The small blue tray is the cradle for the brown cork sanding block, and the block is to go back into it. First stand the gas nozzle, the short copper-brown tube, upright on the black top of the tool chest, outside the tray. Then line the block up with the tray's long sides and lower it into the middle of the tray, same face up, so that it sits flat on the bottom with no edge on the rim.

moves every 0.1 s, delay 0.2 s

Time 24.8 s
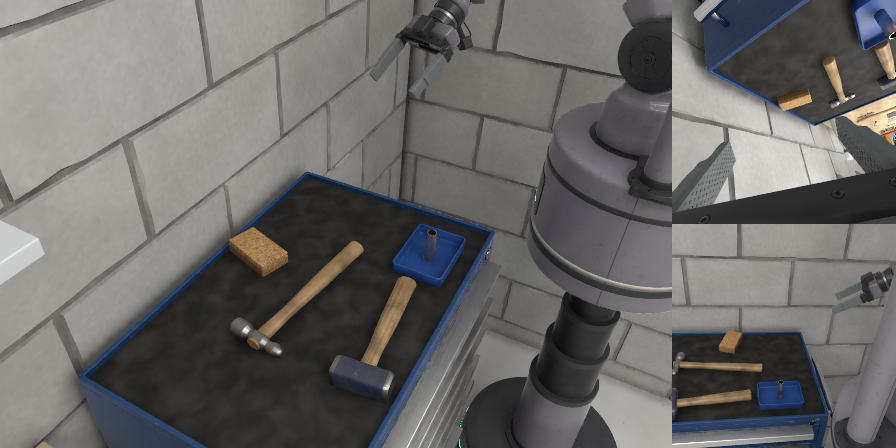C538 R528628531439560449561495421110e600525527

hold
R502503495501499499500
R504507488502499498500
R507512479504498497500
R512517470506496495500
R515521463508494494500
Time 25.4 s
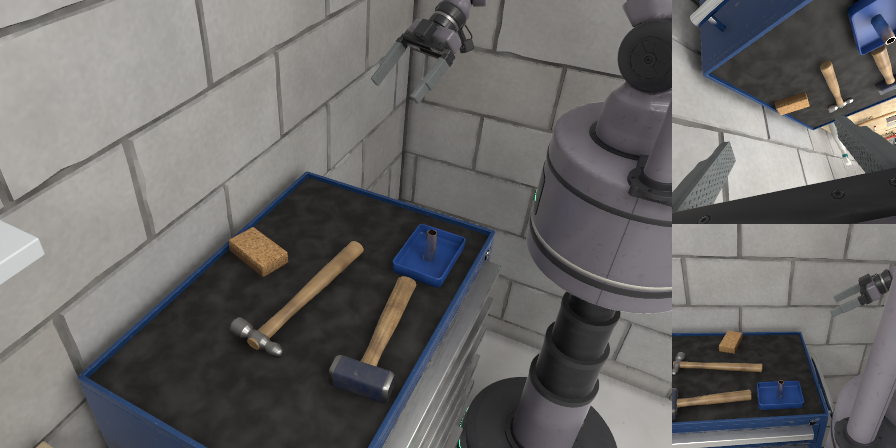C538 R530631526441563450563496422110e599523524

R517522458509494493460
R519520456509494492460
R520519455509493491471
R520519456509493492500
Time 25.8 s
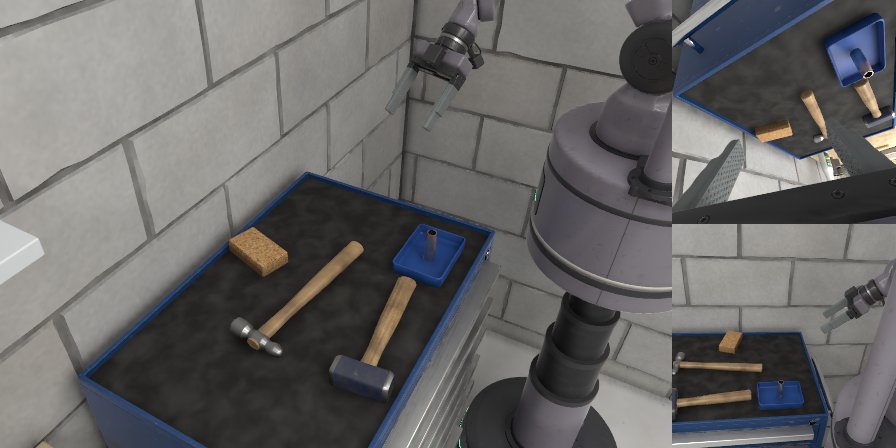C538 R537640509452575454569499427070e597519515

R520520456509494492500
R518522457509494492500
R516526458508494492500
R513528462508494493500
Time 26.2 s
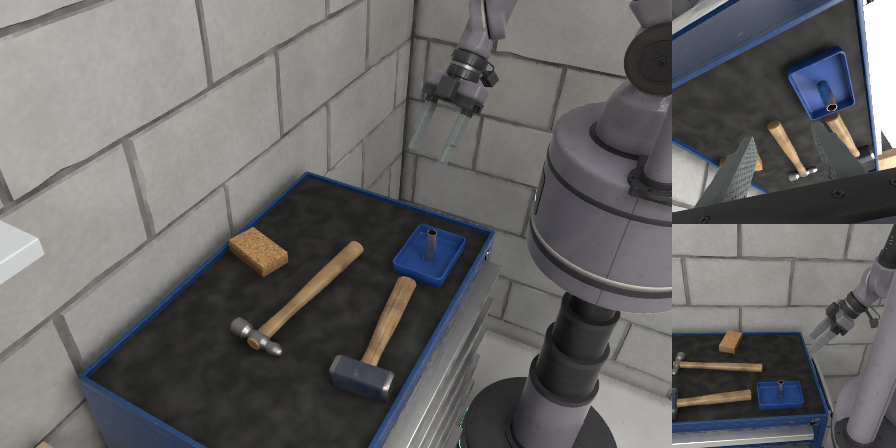C538 R546651487467587463576501435060e593516503

R510528467508494493500
R507524475506496494500
R504518483504497497500
R502510491
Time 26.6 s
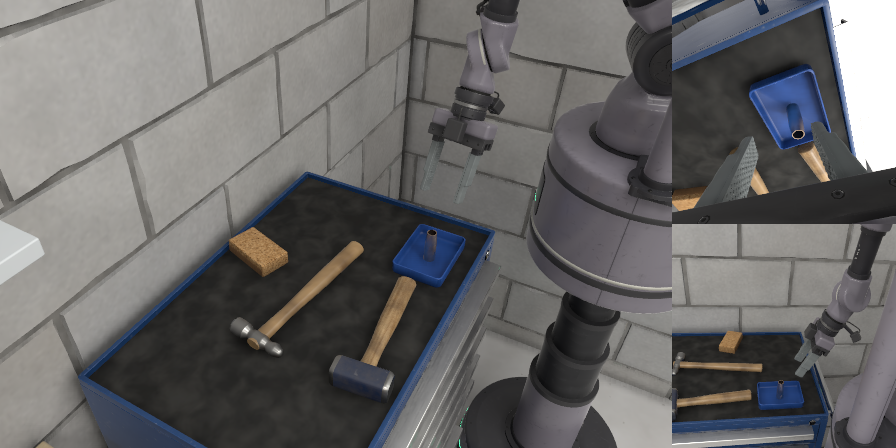C538 R550662475478593470580500440060e583521492

R501504497
R501500500500500500500
hold
R500500500
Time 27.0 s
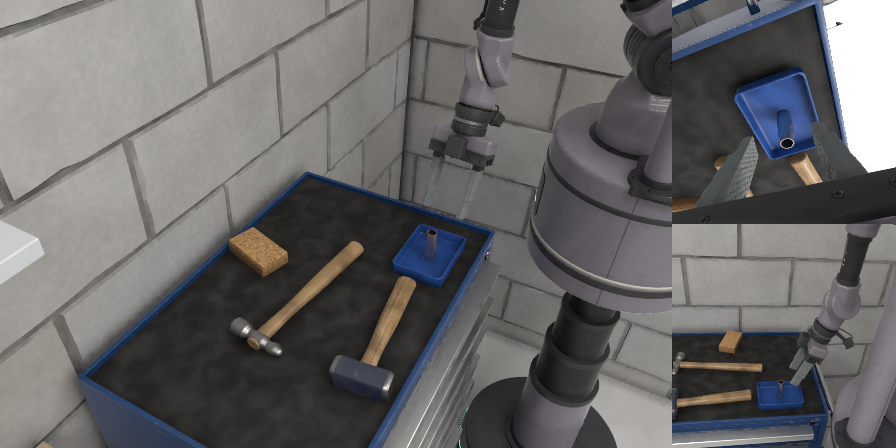C538 R551664473479593471581500441060e581522490

hold
R496502496
R492505489500500500484
R489514486
R489524486
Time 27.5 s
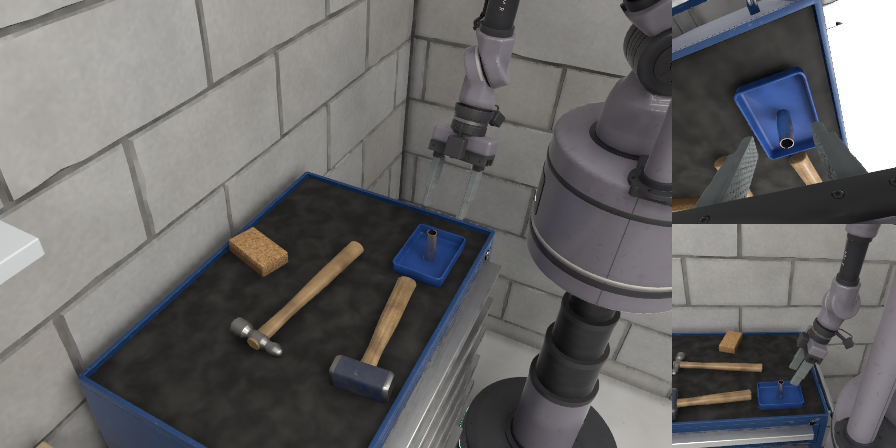C538 R550665471479593471581500441060e579523488

R491527489
R494523493
R496517495
R496514495
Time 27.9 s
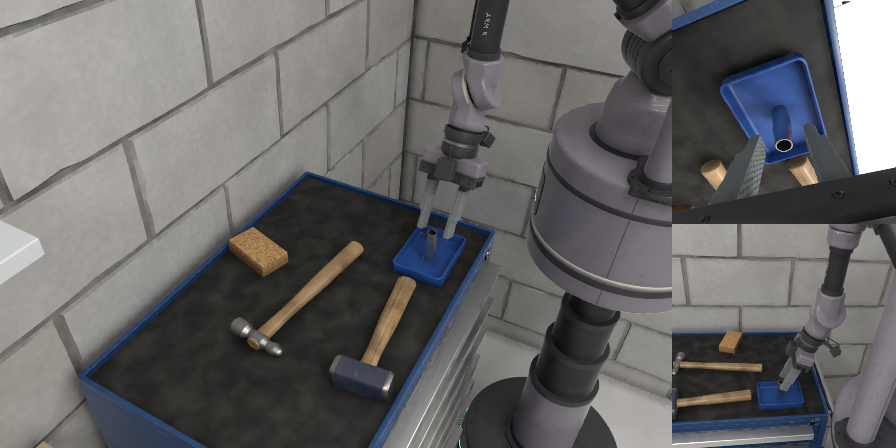C538 R545675466480594471581500442044e569533485

R497510497
R499504499
hold
hold
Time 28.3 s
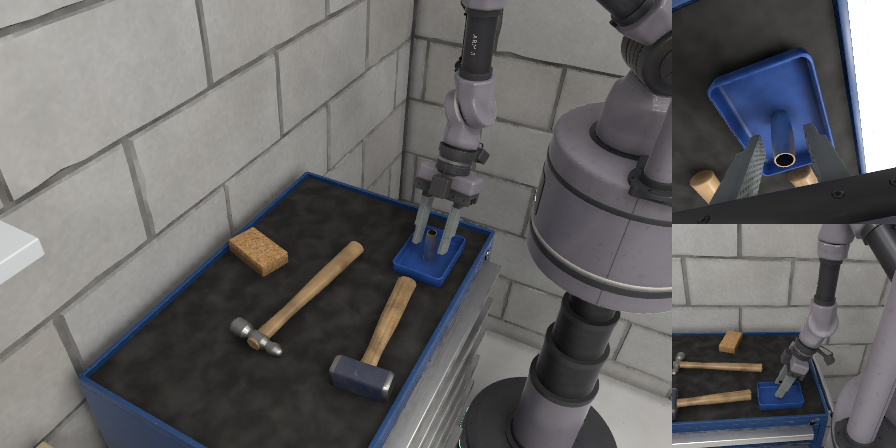C538 R544680464479593471581500442044e566537484

R500500500500500500460
R500500500500500500460
R500500500500500500460
hold
R500500500500500500465
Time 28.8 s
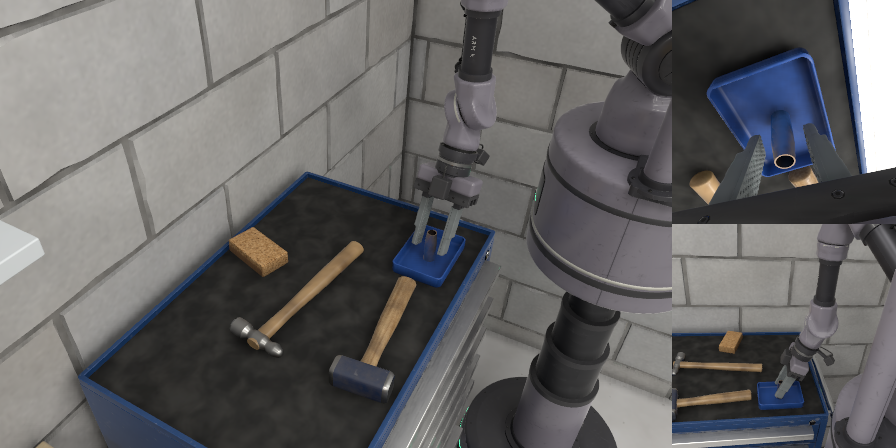C538 R544680464479593471581500441044e566537484

hold
hold
R500496500
R500489500
R499481499
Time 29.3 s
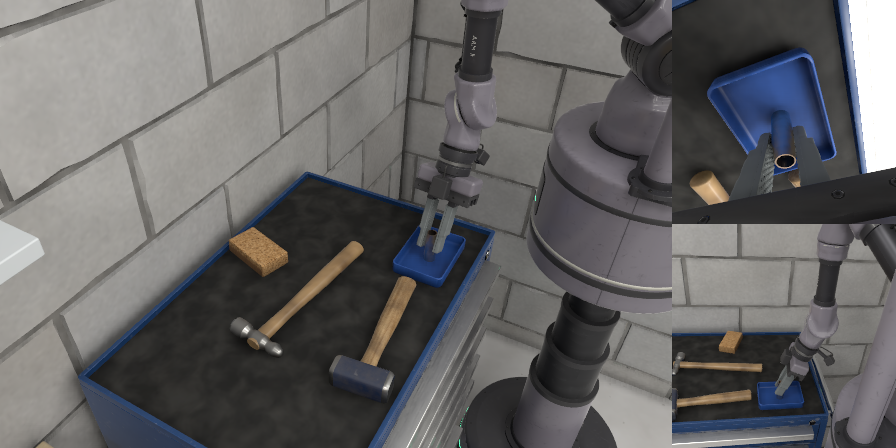C538 R544680464479593471581500441022e566536484

R497474497
R493478495
R490487493
R491495494
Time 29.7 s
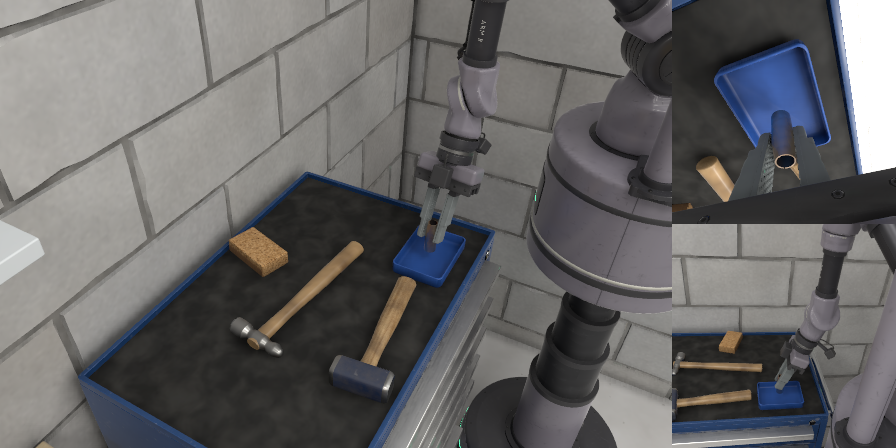C538 R543671463479593471581501441022e573528482

hold
hold
R498499499
R490500493500499500500
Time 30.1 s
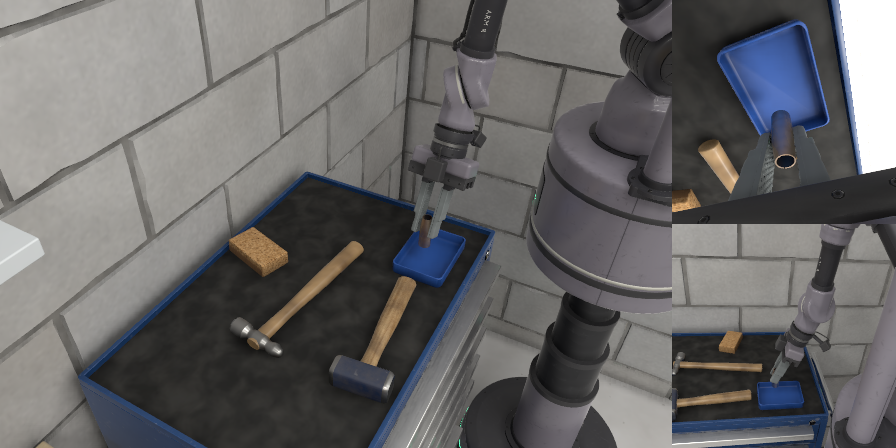C538 R541669461479593471581500441022e574528481

R481500486500498500500
R471500479500497500500
R464499474499495500500
R459499471499494500500
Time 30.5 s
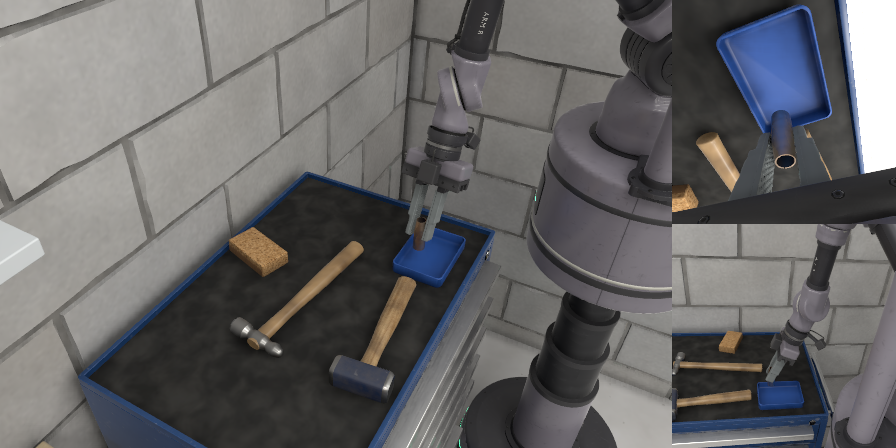C538 R533669456480594471583500444022e572530477

R457500470500494501500
R458506471500494501500
R462513473499494501500
R475520482499496501500
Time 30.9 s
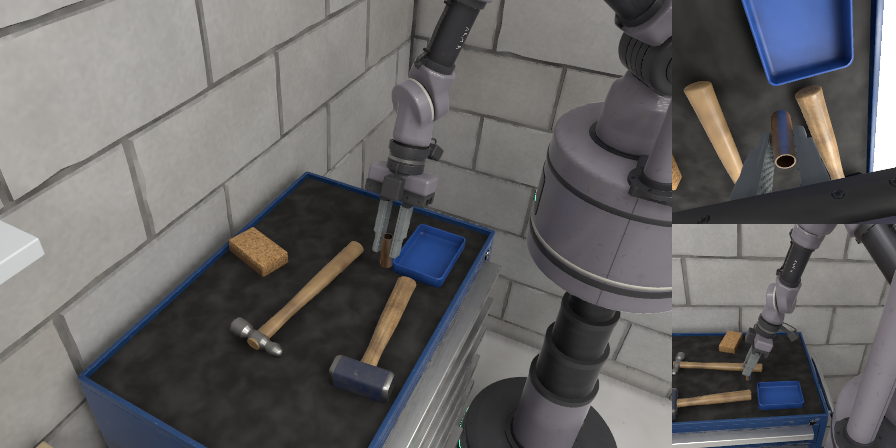C538 R515671443484594469588500452022e566538470

R488524492
R496520498
R499513500500499501524
R500506500
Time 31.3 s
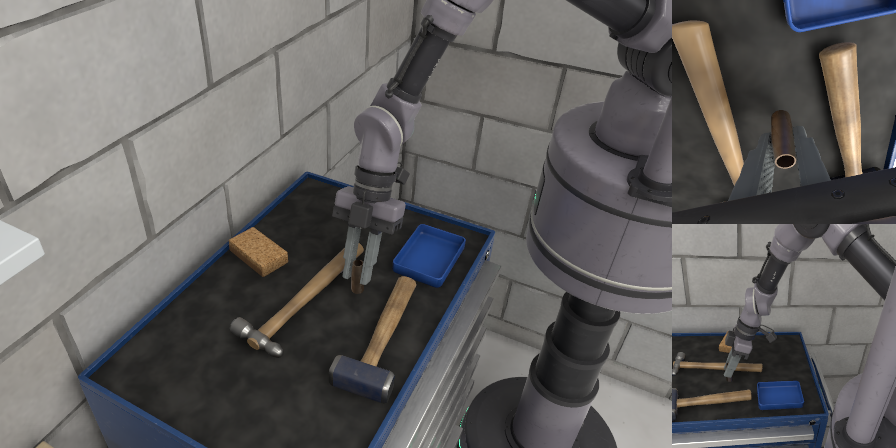C538 R508680438484594468589500455022e560548468

hold
hold
hold
hold
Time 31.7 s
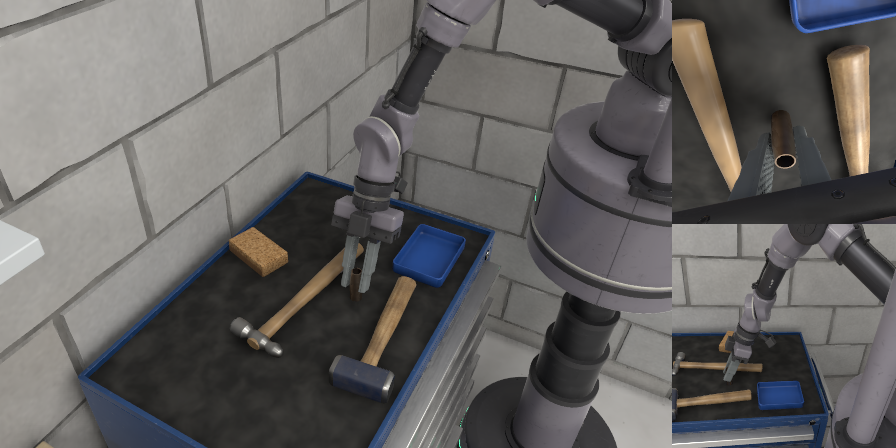C538 R508681438484594468590500456043e559549467

hold
hold
R502489504
R504478508500500500540
R505472511503496501540
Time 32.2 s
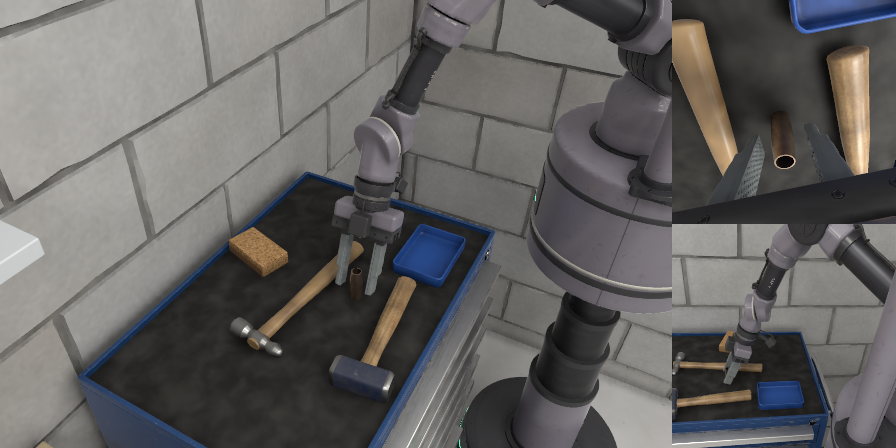C538 R509678439484593468590500456046e560547468

R504472512507490501540
R498477511510487500537
R492483511511486500500
R486488511511485501500
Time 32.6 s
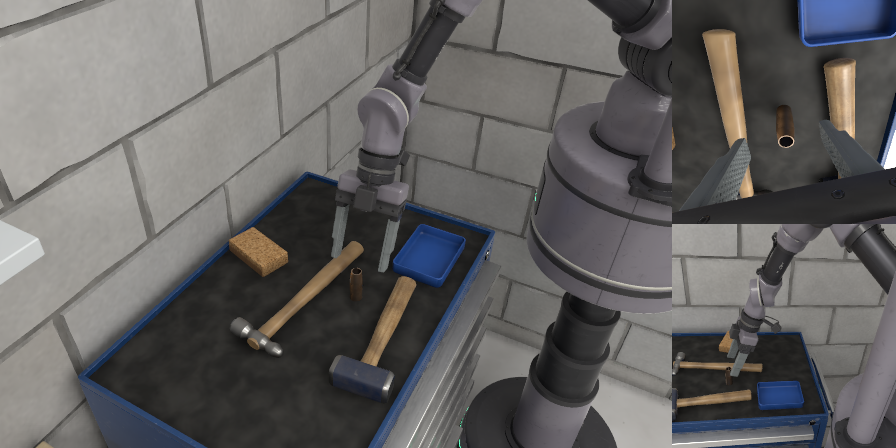C538 R509668443486596474594505467086e566539469

R483491510512485502500
R481493510512485502500
R480495509512485501500
R479497509512485501500
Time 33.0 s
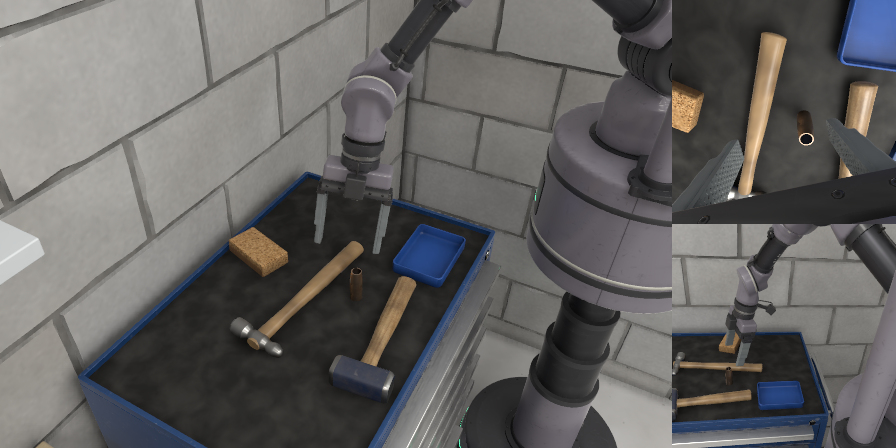C538 R502663448488599489599511494091e565539468

R479498508511485502500
R479498507511485502500
R479498508512485502500
R478499508512485503500
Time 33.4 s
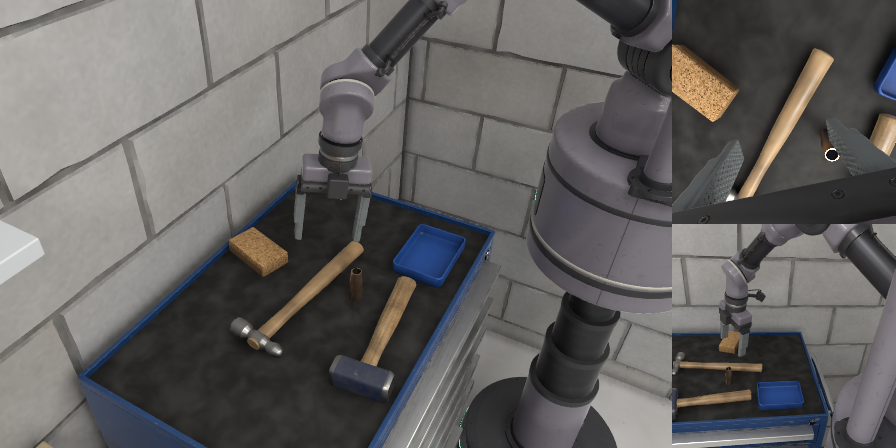C538 R492662452487599503598512518091e562544465

R477500507511485503500
R477499507511485502500
R478499507512485502500
R478501507512485503500
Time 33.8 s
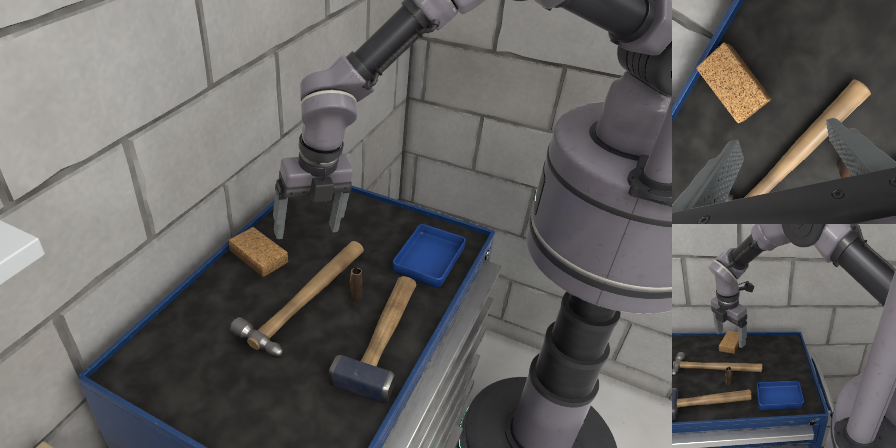C538 R484662455483598514591510539091e560551462

R478501507511485503500
R477502508511485502500
R477504508511486502500
R479508508509489502500
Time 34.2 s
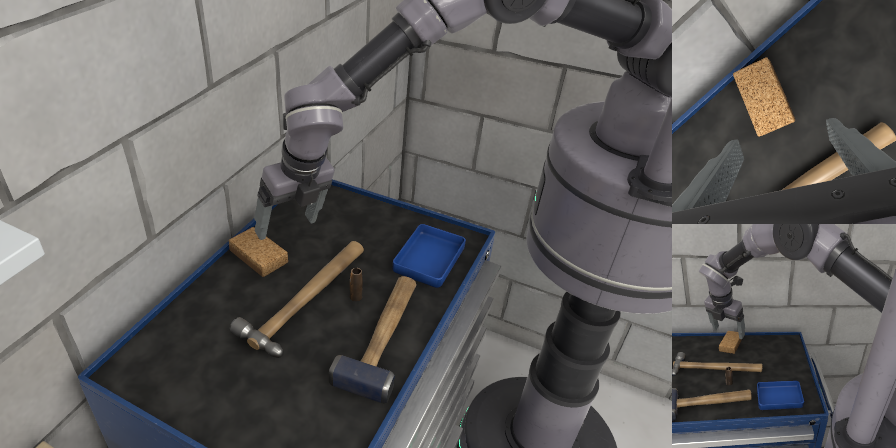C538 R473662459476593526578503562091e557558460

R483510507506492502500
R490507505
hold
hold
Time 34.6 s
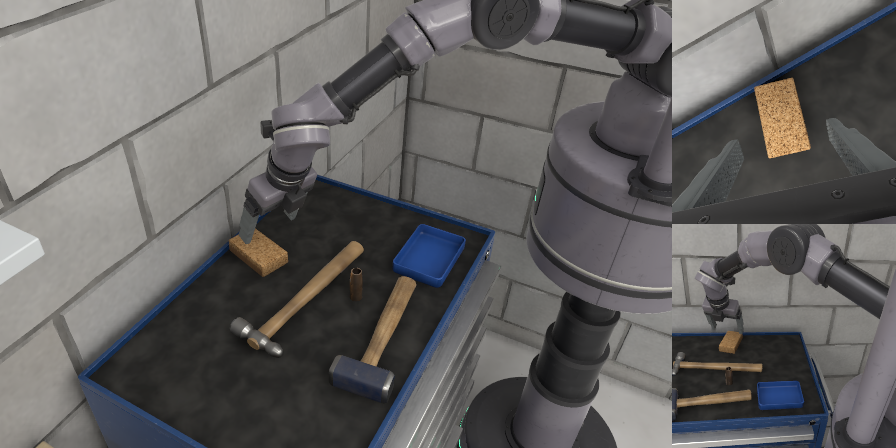C538 R467665461472591530572500569091e554565459

R500500499
hold
hold
R497509503
R494518506500500500486
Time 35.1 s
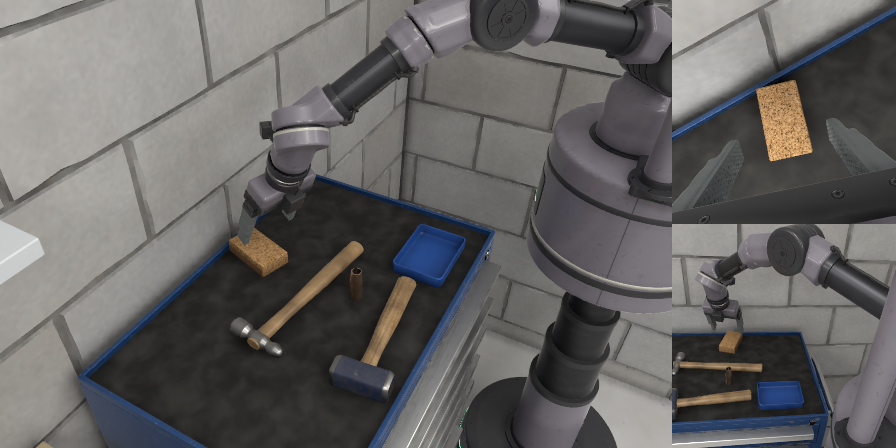C538 R467665461471591530572500569091e554565459

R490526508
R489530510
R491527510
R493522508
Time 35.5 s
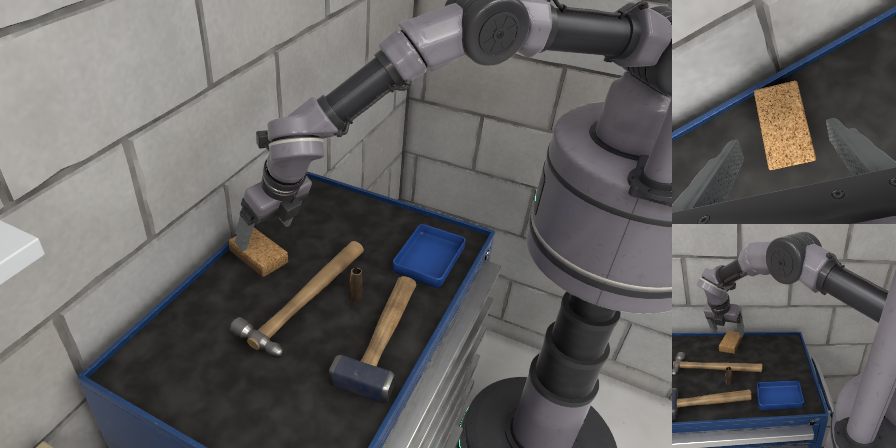C538 R464676464472591530572499569077e551576461

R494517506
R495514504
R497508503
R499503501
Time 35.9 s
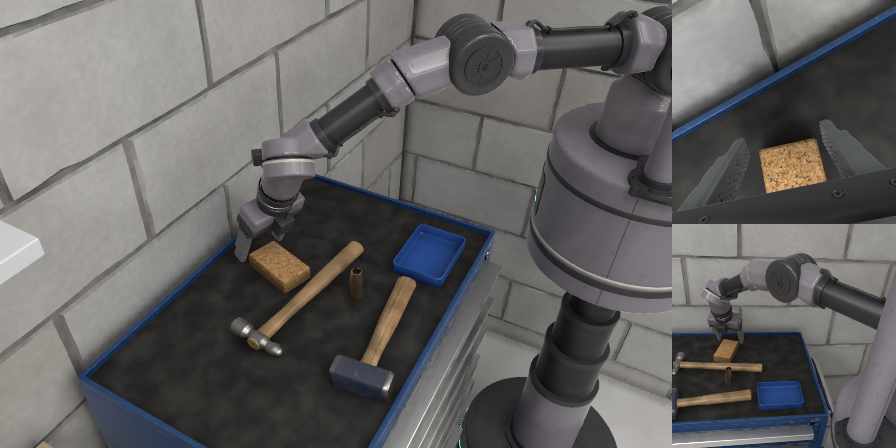C538 R461684467472591530572499569077e550586462

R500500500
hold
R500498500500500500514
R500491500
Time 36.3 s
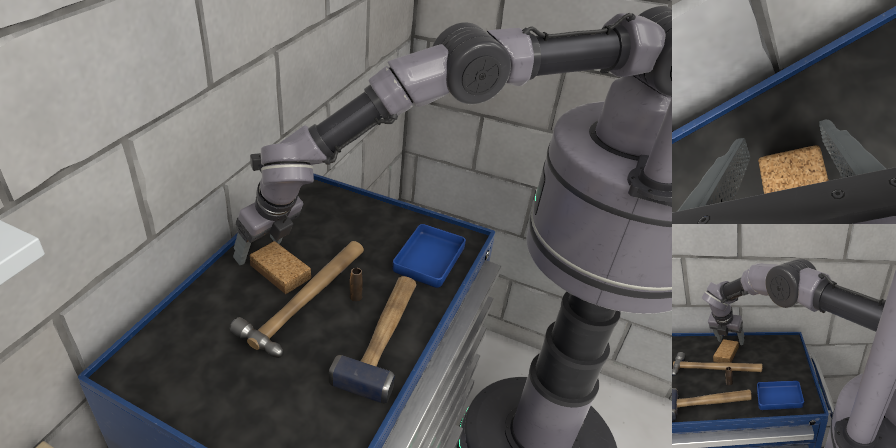C538 R461684467471591530572500569077e550587463

R501482499
R504472496
R509467492
R517470483
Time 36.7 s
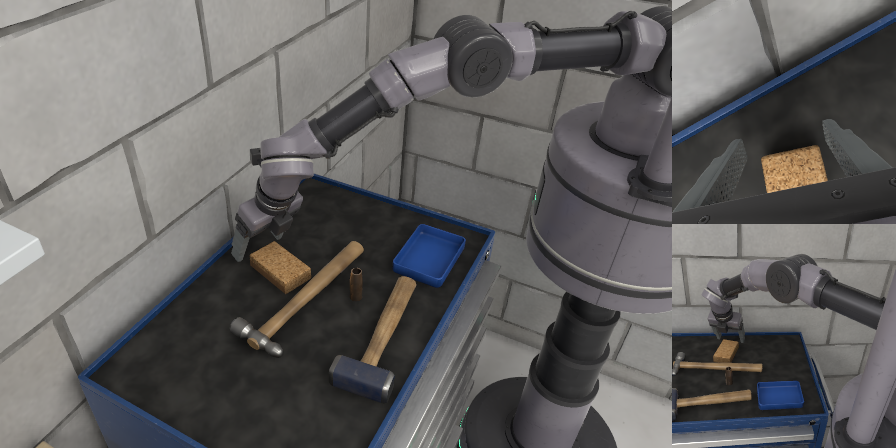C538 R461679467471591530572500569091e551579462

R525478475
R530486471500500499500
R529491472
R523495478
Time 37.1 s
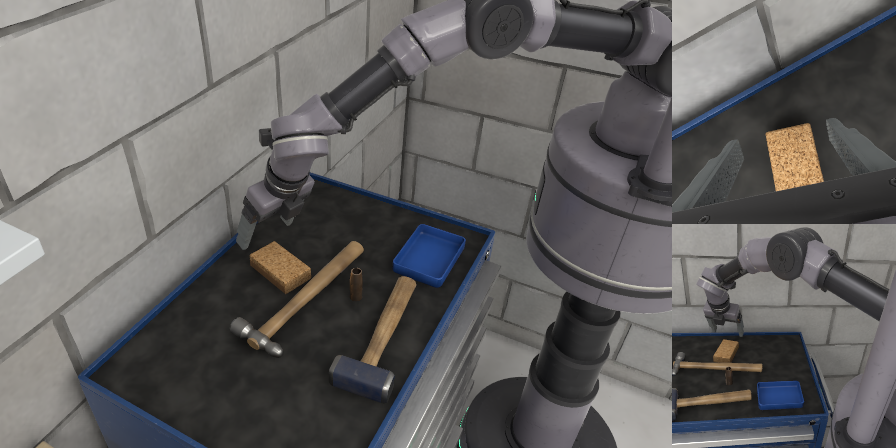C538 R469667459470591530572501570091e556563457

R516497484
R508499492
R503500498
hold
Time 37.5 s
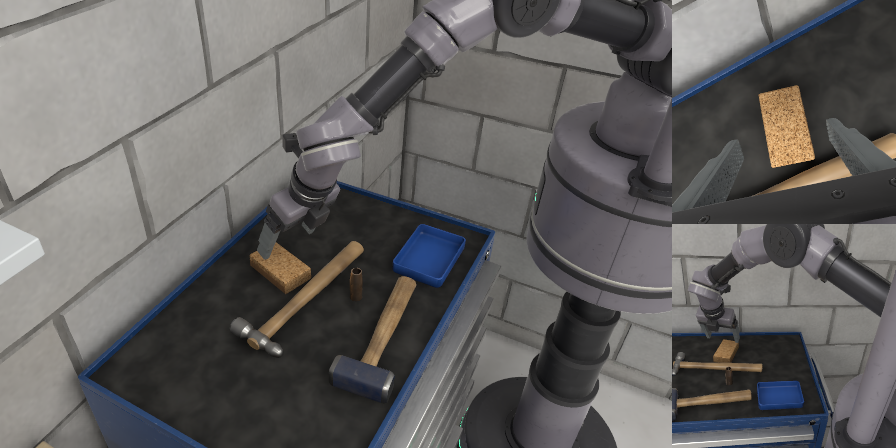C538 R478665450470591530572500570091e559557453

hold
R498509502
R495518505500500500486
R491526508
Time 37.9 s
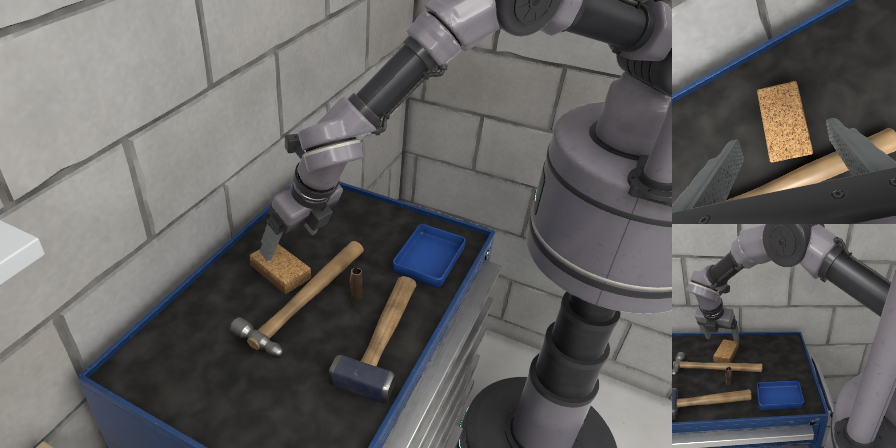C538 R478666450471591530572500569091e559559453

R490530510500501500500
R492528510
R493522507
R494517505
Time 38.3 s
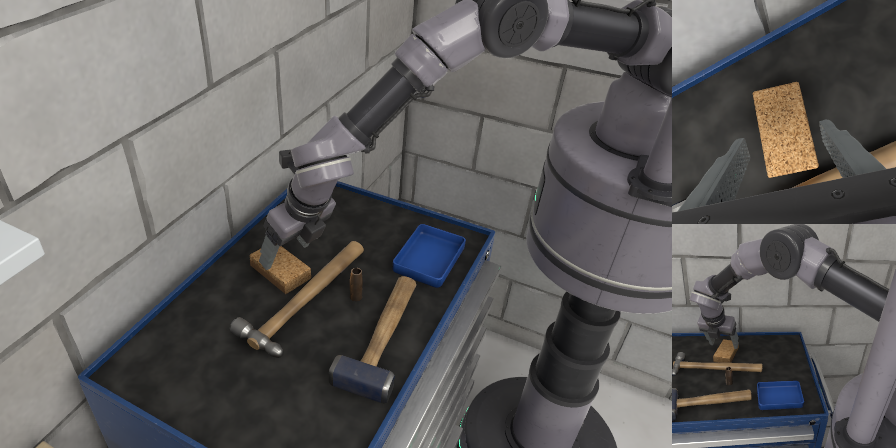C538 R475679454472591531573499569077e555570454

R496513505
R498508503
hold
hold
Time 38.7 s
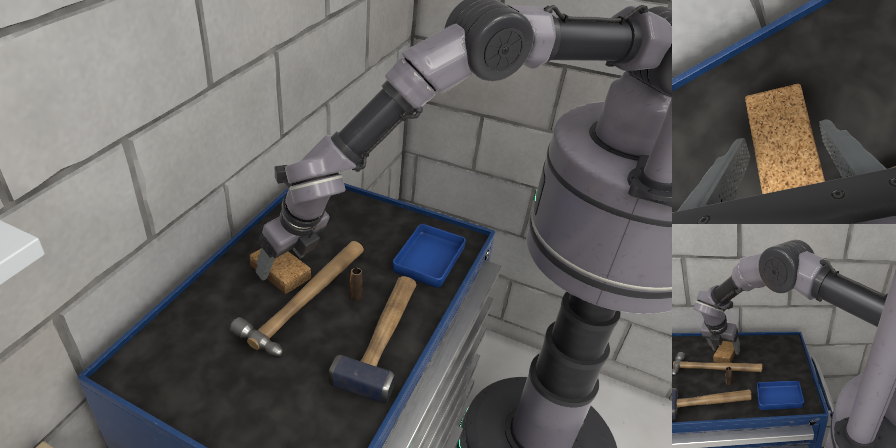C538 R473684456472591531573499569077e553575455

hold
R500500500500500500460
R500500500500500500460
R500500500500500500460
hold
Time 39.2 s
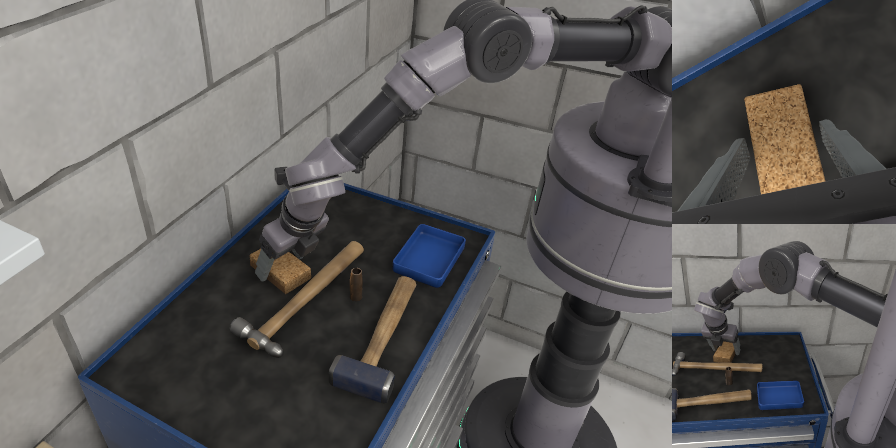C538 R473684456472591530573500569077e553575455

R500500500500500500460
R500500500500500500490
R500496500500500500490
R500488500500500500490
R500477500
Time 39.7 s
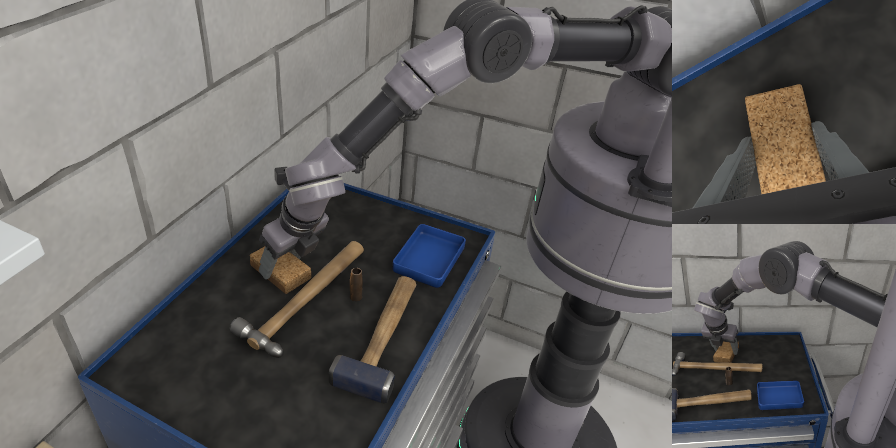C538 R473684456472591530573500569061e553575455

R500467500
R501462500
R504461501
R508469502
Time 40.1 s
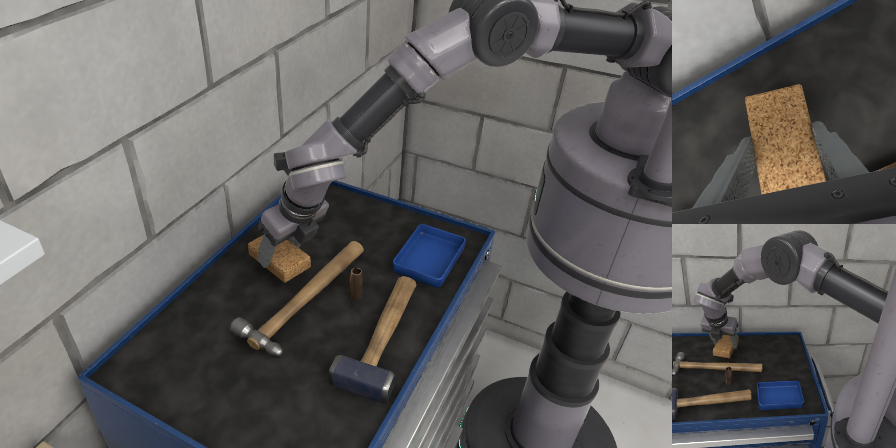C538 R473671456471591530572500569061e556565456

R512482502
R510492502
R505497501
hold
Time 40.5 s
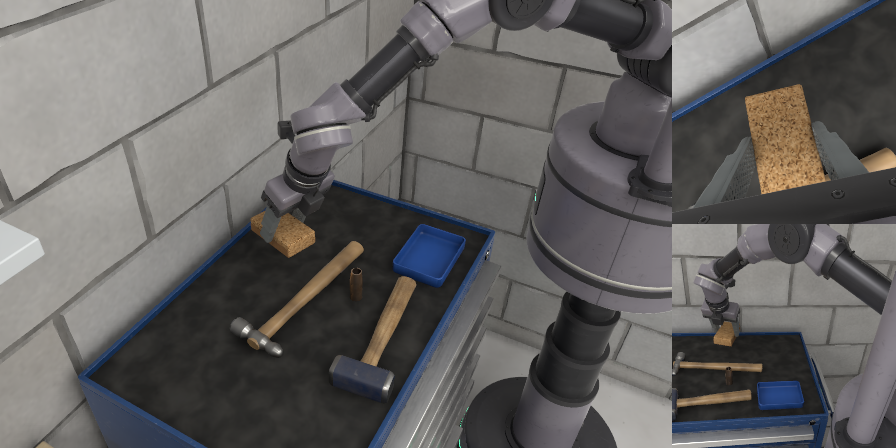C538 R477662457471591530572500569061e559555457

hold
R510500502501496498500
R520500504502492496500
R522499504503488496500
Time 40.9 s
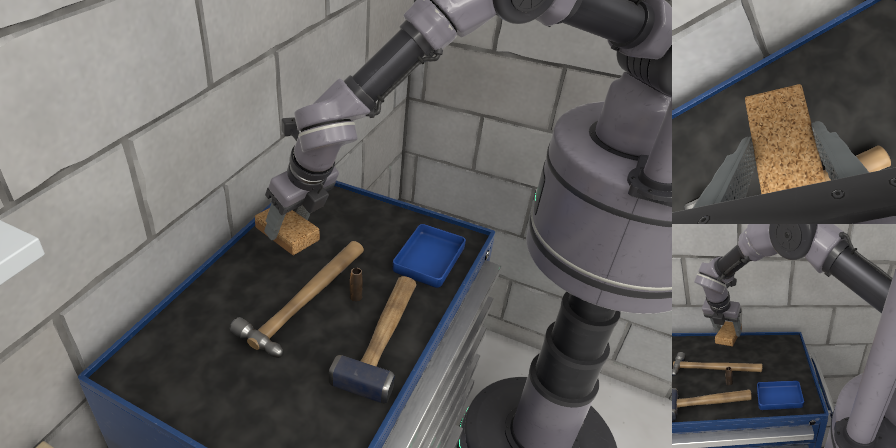C538 R478662457472591530572499569061e560553457

R519500503504485496500
R516500503504483496500
R515500502504483496500
R516500502503483496500
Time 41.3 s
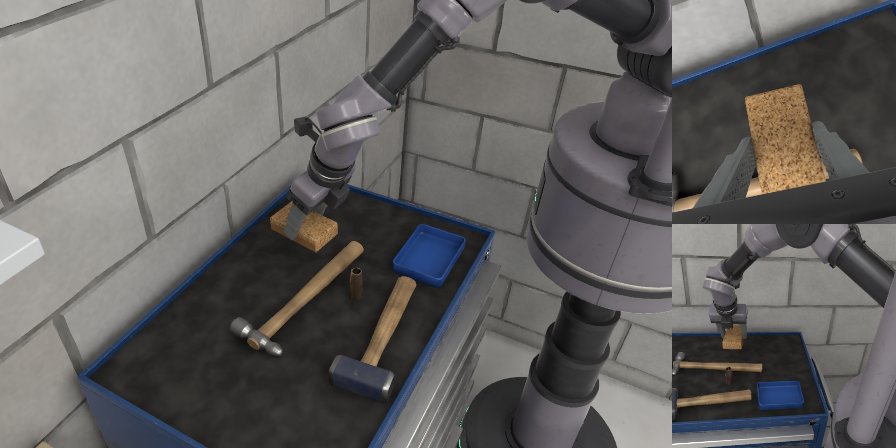C538 R487662459470591529553491584061e564546458

R516500502503483496500
R516500503503482497500
R517500503502482497500
R517500502502483497500
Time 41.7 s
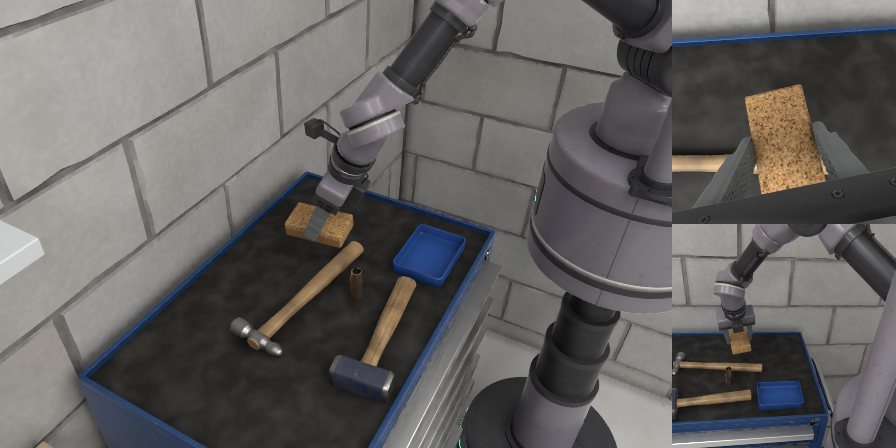C538 R493662460468591525532485594061e567540460

R517500502502483497500
R517501502501482497500
R518501502500482497500
R518500502500483497500
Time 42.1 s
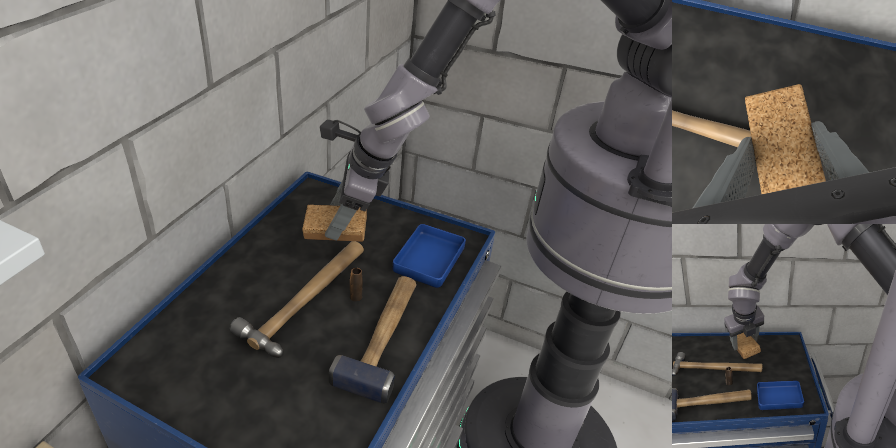C538 R501662461465592518501482598061e570535462

R519500502500483497500
R520501502500482497500
R520501502499482498500
R520501502498482498500
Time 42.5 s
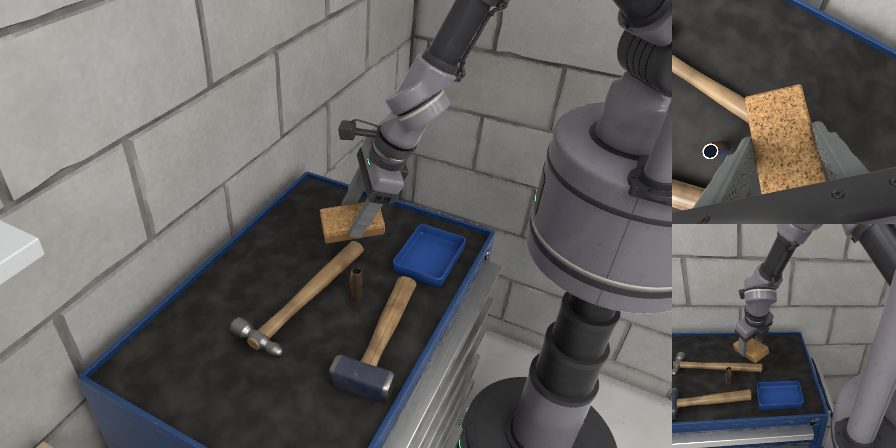C538 R508662461464593509477482596061e574530466

R521501502498482498500
R522502502498483498500
R523502502497483498500
R524502502496482499500
